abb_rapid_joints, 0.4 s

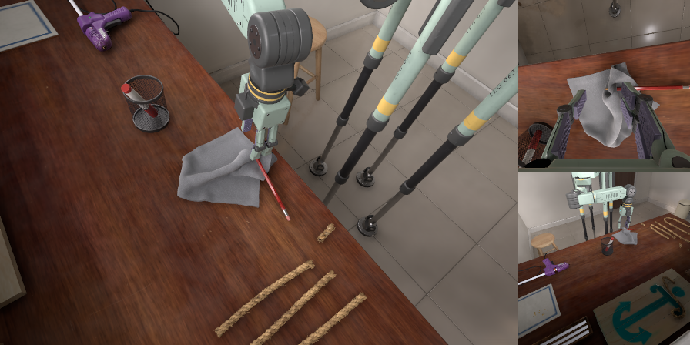R joints -9 97 -85 111 -82 99 -96, 434 394 824, 7 -9 -99, -59 80 -12, 56. Torso joints 581. Camera 409 791 1312, 0 -54 -84, -98 -16 10
MoveAbsJ [-9.1,97.4,-84.6,111.4,-81.7,99.0,-95.6], vmax, fine, tool0;
g_MoveTo 55.6;
Set_torso [580.7];

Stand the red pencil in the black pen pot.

MoveAbsJ [-11.9,99.1,-88.7,110.0,-81.5,95.1,-94.7], vmax, fine, tool0;
g_MoveTo 49.6;
Set_torso [582.8];
